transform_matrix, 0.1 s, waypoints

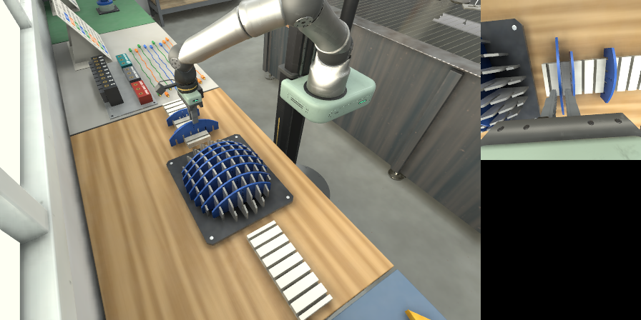R -69 -512 92, 0 0 -100, -100 -1 0, 16. Base. Camera 662 -721 674, -59 32 -74, 49 87 -2
matrix: 0.010 -1.000 0.004 -0.069 -1.000 -0.010 0.002 -0.512 -0.002 -0.004 -1.000 0.092; gripper: 0.016
base: 0.000 0.000 0.000

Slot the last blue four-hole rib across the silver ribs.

matrix: 0.016 -1.000 0.000 -0.071 -1.000 -0.016 0.000 -0.516 0.000 0.000 -1.000 0.079
base: -0.001 0.000 0.000
